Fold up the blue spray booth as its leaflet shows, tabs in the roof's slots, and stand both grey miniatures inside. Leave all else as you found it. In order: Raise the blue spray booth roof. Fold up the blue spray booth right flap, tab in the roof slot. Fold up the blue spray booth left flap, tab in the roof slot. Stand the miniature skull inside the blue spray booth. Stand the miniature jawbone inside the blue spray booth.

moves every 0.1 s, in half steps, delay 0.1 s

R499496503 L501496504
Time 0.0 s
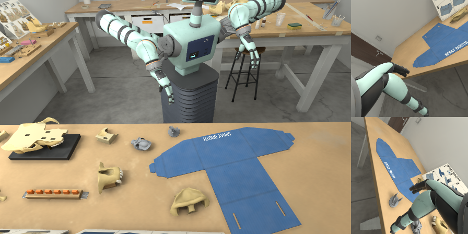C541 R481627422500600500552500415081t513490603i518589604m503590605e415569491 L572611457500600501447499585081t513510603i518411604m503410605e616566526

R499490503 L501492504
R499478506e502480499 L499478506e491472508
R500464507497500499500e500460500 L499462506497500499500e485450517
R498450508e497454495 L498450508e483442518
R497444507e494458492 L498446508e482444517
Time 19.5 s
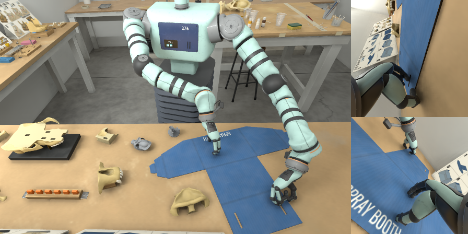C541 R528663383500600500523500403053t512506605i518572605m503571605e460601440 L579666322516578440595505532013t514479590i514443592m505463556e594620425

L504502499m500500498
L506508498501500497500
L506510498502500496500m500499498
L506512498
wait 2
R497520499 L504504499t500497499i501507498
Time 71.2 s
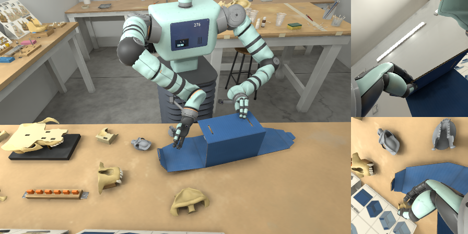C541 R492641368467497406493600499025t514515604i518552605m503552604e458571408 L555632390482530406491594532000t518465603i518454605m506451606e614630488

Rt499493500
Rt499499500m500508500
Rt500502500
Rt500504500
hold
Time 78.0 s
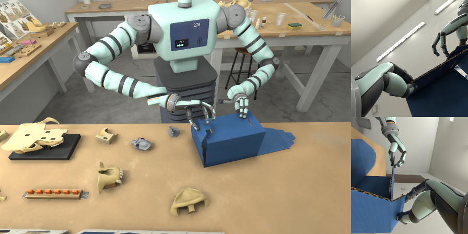C541 R517622373548548427583448520037t513508605i518544605m503571605e412585419 L555632390482530406491594532000t518465603i518454605m506451606e614630488

R498496501501500497500i500499500 L501498502500500500500
R494490499i500498500
R493494500502500492500i500498500
hold
R501498502
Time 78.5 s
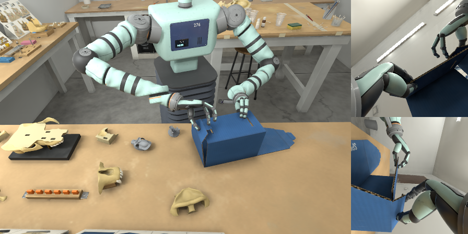C541 R518623374544550426586453520038t512509605i518546605m503571605e413583418 L555631390482530406492594532000t518465603i518454605m506451606e614630488

R504500502499500503500
R509512506494498528500 L498500501
R513524508488498554500 L497500502504502502500
R509524506488500554500
R505516504492502539500i499499499e571414484
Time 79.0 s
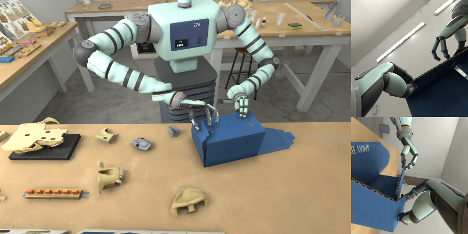C541 R519625374538553424592467522037t510509604i518546606m503571605e420571415 L555631390482530406491594532000t518465603i518454605m506451606e614630489

R504508502497502521500e549446494
R501506502499502510500i499498499
R501506502i500497499
R504502502i501496499
R504502502i502497500
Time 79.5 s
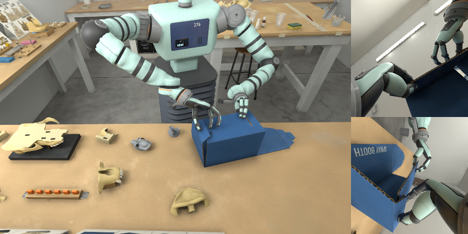C541 R520628375523556420597492523038t509508604i517546605m503571605e431558413 L555632390481531407491594533000t518465603i518454605m506451606e614630488

R505504504
R507504503
R507502503502500496500
R507502503
R508502504503498493500
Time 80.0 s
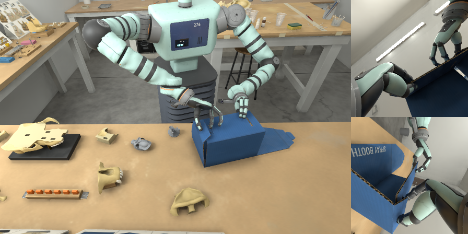C541 R521628375523556420597492522039t509506604i518542605m503571605e433558412 L555632390481531407491594533000t518465603i518454605m506451606e614630489

R509504503503498491500i499507501
R508504502503500491500i498507501
R508502502503500491500i498508501
R509502503502500489500i499504501
R509502503504500488500i501500501
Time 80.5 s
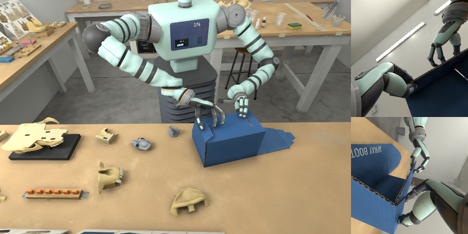C541 R524628376526556421596486522042t507506604i516548605m503571605e432561412 L555631390481531407491594533000t518465603i518454605m506451606e614630488

R511502502504498488500i501497500
hold
hold
R502498499504500495500
R502496499503500493500
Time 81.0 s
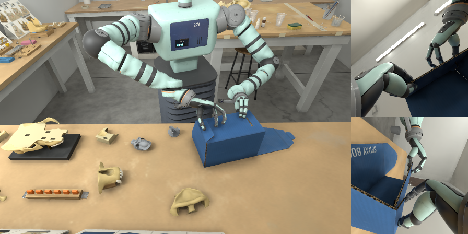C541 R525628376530555422595480522043t505503604i517546605m503571605e431565412 L555632390481531407491594533000t518465603i518454605m506451606e614630489

R506496501502498492500
R509496503502498492500
R509498503503500491500
R512500504503500491500
R509502503502500489500 L499500503
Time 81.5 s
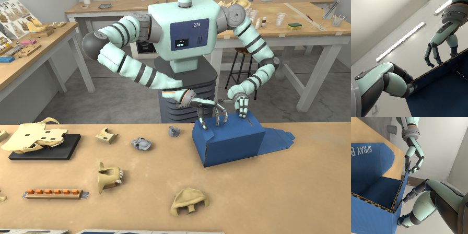C541 R526627376533555423594475522042t507504604i517546605m503571605e430567412 L555632390481531407491594533000t518465603i518454605m506451606e614630489

R507504503502500489500
R504506502503500491500
R500508500503498493500
R497506499 L499500498
R496506498502500496500 L501500497
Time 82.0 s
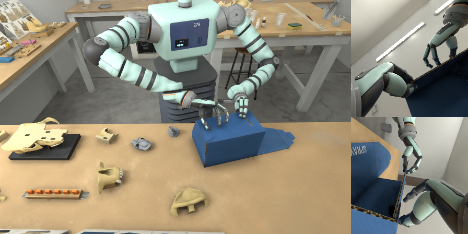C541 R528627377536553423593469522039t505507604i517546605m503571605e429571412 L555632390481531407491594533000t518465603i518454605m506451606e614630489

R496506498 L499500496
R496506498 L501500494
hold
R499504498
hold
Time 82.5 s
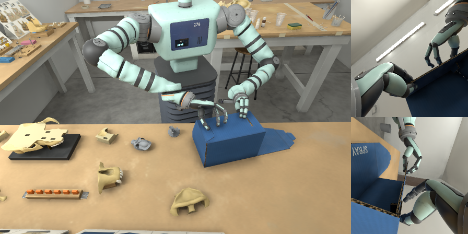C541 R527628377536553423592468522036t504510604i517546605m503571605e428572412 L555632390481531407491594533000t518465603i518454605m506451606e614630488

hold
L500498500500500500500
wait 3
Lt503485493i499508497m499508496
L499498498t501497499i500501499m500501499
Lt500501500i500499500m500499500
L501500497t500501500i500498500m500498500
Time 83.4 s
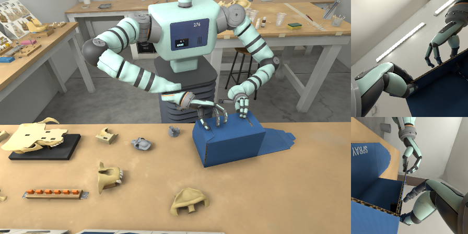C541 R527628376536553423592468522035t504511604i517546605m503571605e428572412 L555632390481530407492594532001t518466603i517454605m506451606e614630488

Lt500501499i500498500m500498500
Lt500502500i500498500m501497500
Lt499508501i500492501m500493500
Lt497515501i500485500m499488499
Lt496517501i500484500m498487499
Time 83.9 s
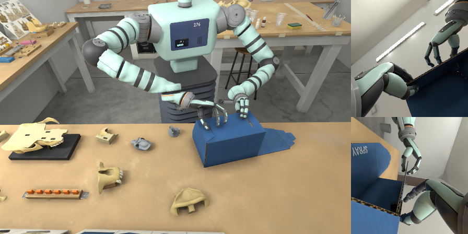C541 R527628376536553423592468522035t504511604i517546605m503571605e428572412 L555632389481531407491594533009t518469603i518449605m507447606e614630488

Li500490500m498492500
Li500496500
Lt499503500m499499500
Lt499501500
hold
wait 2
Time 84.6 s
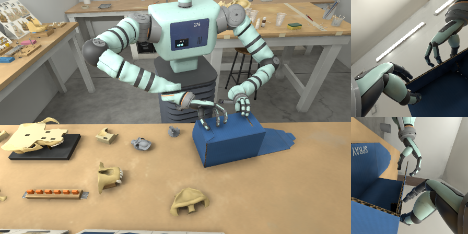C541 R527628376536553423592468522035t504511604i517546605m503571605e428572412 L555632389481531407491594533040t513486604i518434605m504434605e614630488

L501498502
hold
L501498502
L501496502
L503496508
L508498519
L517498525
L532498527
L555498526
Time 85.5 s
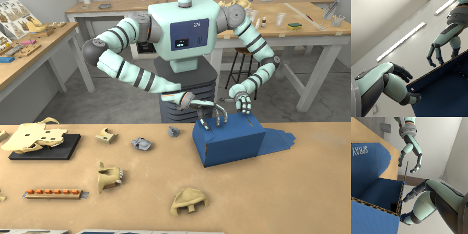C541 R527628376536553423592468522035t504511604i517546605m503571605e427572412 L557632393481531407491594533040t513486604i518434605m504434605e616630492

L584498521501498502500e546462541
L597500513509494499500e550450539
L586498503528486496500e545446528
L567496496546480493500e540438510
R497504499 L557498491552478492500e534432490
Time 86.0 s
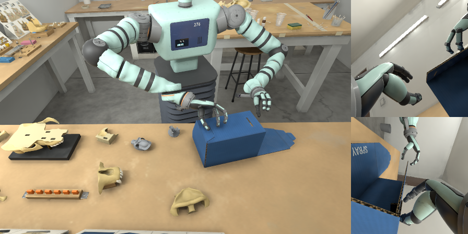C541 R527628376536553423592468522036t504511604i517546605m503571605e427572412 L579632397486540410490590542040t513486604i518434605m504434605e628619502

L553498486554478491500e528426474
L553498486555476492500e521426467
L556504490556478494500e516428466
L557518491555484497500e510430467
L558530493556490501500
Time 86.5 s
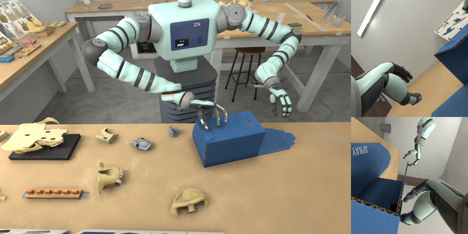C541 R527628376536553423592468522035t504511604i517546605m503571605e427572412 L595634395507579440483560578040t513486604i518434605m504434605e635600496

L559542495558494507500
L558554497559498514500
L560558496559498514500
L551546497548498511500
L525520498526500507500
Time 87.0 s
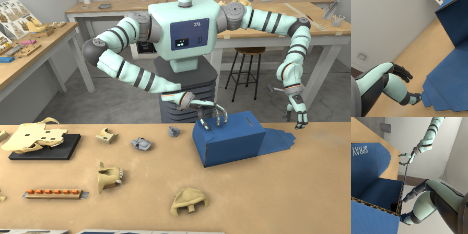C541 R527628376536553423592468522035t504511604i517546605m503571605e427572412 L610647395503599484478516596040t513486604i518434605m504434605e635586487

hold
hold
L497498502
hold
hold
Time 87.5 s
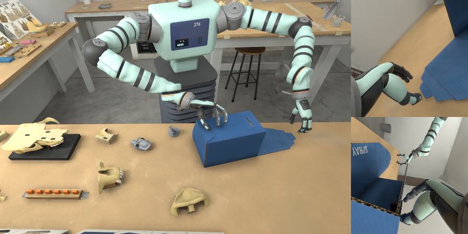C541 R527628376536553423592468522035t504511604i517546605m503571605e427572412 L615652395499600501477499597040t513486604i518434605m504434605e634585484

hold
L497498502
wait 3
Lt500502501i500498501m500502499
Lt500508501i499491501m500513492
Lt500516501i497483500m500524479
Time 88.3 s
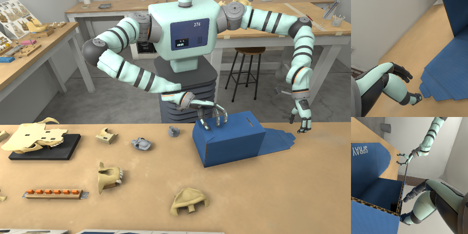C541 R527628376536553423592468522035t504511604i517546605m503571605e427572412 L615652395499600501477499597040t513487604i518434605m504435605e634585484

Lt500519499i496482498m501525466
Lt500516498i497487498m503516470
Li498493498m501504481
Lt500505499m500501491
Lm500500495
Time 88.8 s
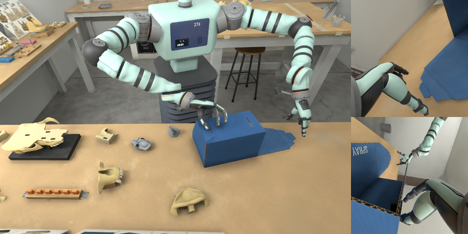C541 R527628376536553423592468522035t504511604i517546605m503571605e427572412 L615652395499600501477499597060t513510604i513412604m505463566e634585484

L500500500t500499500i500502500
L499524498t500493501i500506499
L498552497t500490499i500510491
L499558498t500488494i500510490
L497548499t500487490i500506491
